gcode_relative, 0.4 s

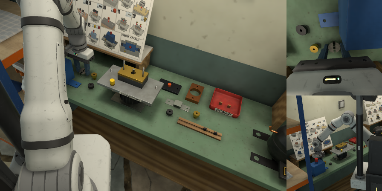R 34 560 18, 0 0 -100, -87 49 0, 40. Base. Camera 206 -188 648, 11 68 -72, 99 -8 8

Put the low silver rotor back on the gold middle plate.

G91 G1 X-0.1 Y0.1 Z8.8 A0.0 B0.0 C0.0 S31.0
